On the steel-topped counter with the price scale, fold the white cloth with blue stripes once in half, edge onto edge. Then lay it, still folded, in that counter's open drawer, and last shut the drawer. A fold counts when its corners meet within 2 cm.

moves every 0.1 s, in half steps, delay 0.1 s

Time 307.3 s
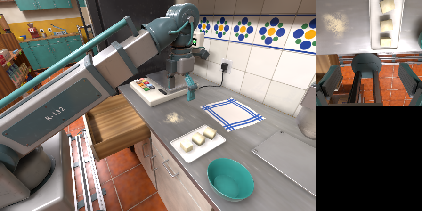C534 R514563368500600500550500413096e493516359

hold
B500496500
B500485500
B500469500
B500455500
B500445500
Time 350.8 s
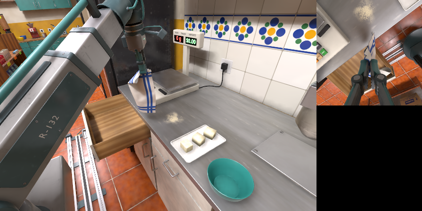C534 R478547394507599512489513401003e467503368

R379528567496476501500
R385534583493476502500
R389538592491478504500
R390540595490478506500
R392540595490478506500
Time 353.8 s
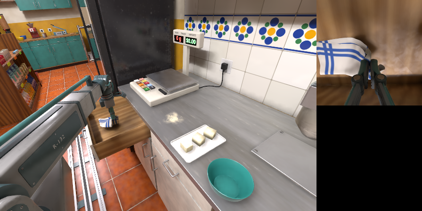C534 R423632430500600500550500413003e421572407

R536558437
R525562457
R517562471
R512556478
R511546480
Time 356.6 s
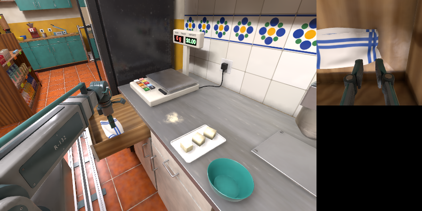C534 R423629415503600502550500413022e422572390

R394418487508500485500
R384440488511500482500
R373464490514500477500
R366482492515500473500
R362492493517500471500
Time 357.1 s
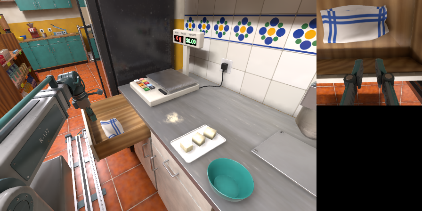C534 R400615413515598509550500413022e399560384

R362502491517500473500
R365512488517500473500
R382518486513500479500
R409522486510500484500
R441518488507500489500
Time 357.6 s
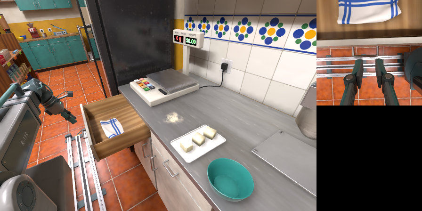C534 R374617410534592519550500413022e368563378

R471512493
hold
R496502499
hold
hold
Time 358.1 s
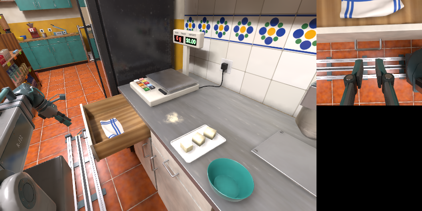C534 R368618409537590521550500413022e360566375

R500518500
R500542502
R501580504
R501608506
R504626507
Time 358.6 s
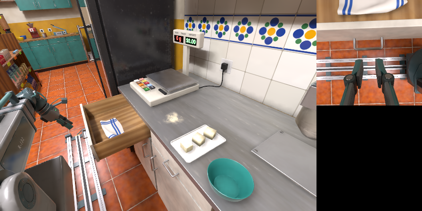C534 R368626410537590521550500413022e359571376

R512624511
R525602516
R541572524
R561540536
R580520544
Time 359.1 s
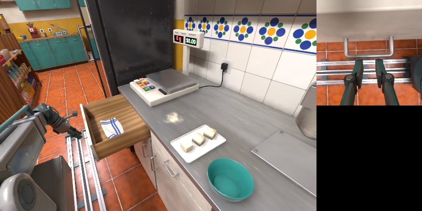C534 R372648413537590521550500413022e362590379

R599506557
R612502564
R619500568
R621498569
R621498569
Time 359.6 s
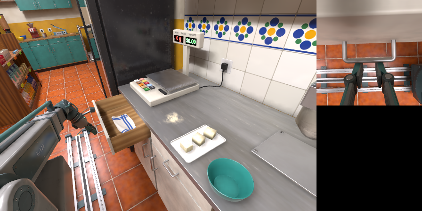C534 R393649425536591521550500413022e378592388

R621498569
R621498569
R621498569
R620498566
R614498565
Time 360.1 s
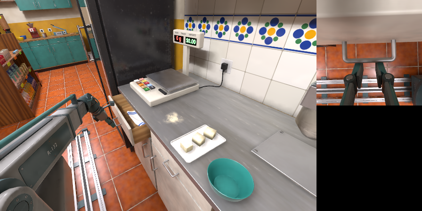C534 R417649439536591521550500413022e398592401

R600498555
R581498547
R562500534
R547500526
R533500518
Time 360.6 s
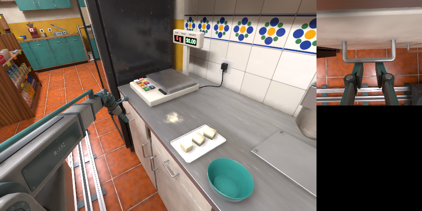C534 R435649449537591521550500413022e414592412

R521500513
R513500507
hold
hold
R493496496
R476492488500502498523
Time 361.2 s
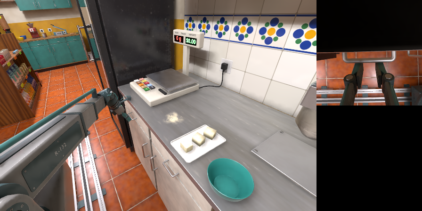C534 R438649450536591521550500414022e418592414

R455480475
R435470464500500500540
R428462458500500500540
R430458458500500500540
R441460465500500500540
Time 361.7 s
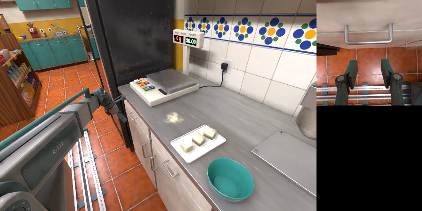C534 R430645446537591521550500413049e410589409

R455468475500500500533
R473480485
hold
hold
hold
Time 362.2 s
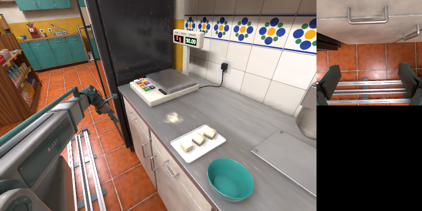C534 R421639440537590521550500413096e403584404

hold
hold
hold
hold
hold
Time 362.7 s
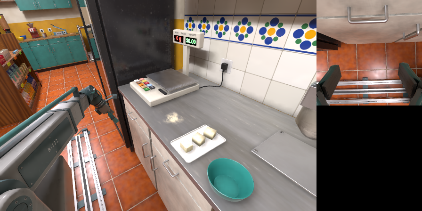C534 R421639440537590521550500413096e403584404

hold
hold
hold
hold
hold
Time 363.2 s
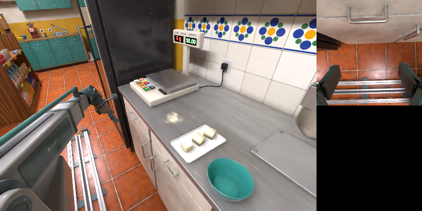C534 R421639440537590521550500413096e403584404

done
